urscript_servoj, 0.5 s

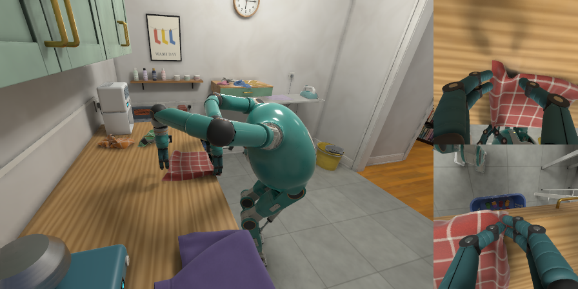R joints 138 2 -80 77 108 -71 -7, 296 281 901, -7 19 -98, -34 92 20, 0, tips 0 -9 146, 12 2 147, -12 3 148. L joints 132 84 -96 94 -71 89 -34, 532 325 958, 0 0 -100, 35 -94 0, 44, tips 0 31 145, 12 -30 146, -12 -30 146. Torso joints 375. Base. Camera 236 1059 1433, 7 -89 -44, -99 -10 3
servoj([2.4067, 0.0427, -1.4018, 1.3495, 1.8783, -1.2462, -0.1303]) # right
rq_move(255) # right
set_thumb([0.000, -0.009, 0.146]) # right
set_index([0.012, 0.002, 0.147]) # right
set_middle([-0.012, 0.003, 0.148]) # right
servoj([2.2951, 1.4677, -1.6716, 1.6361, -1.2352, 1.5552, -0.5970]) # left
rq_move(167) # left
set_thumb([0.000, 0.031, 0.145]) # left
set_index([0.012, -0.030, 0.146]) # left
set_middle([-0.012, -0.030, 0.146]) # left
set_torso([0.375])
set_base([0.000, 0.000, 0.0000])

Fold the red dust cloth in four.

servoj([2.4049, 0.0425, -1.4036, 1.3472, 1.8762, -1.2453, -0.1335]) # right
set_thumb([0.000, 0.012, 0.135]) # right
set_index([0.012, -0.014, 0.138]) # right
set_middle([-0.012, -0.014, 0.139]) # right
servoj([2.2853, 1.5223, -1.7219, 1.6827, -1.2569, 1.4967, -0.6301]) # left
set_thumb([0.000, 0.032, 0.145]) # left
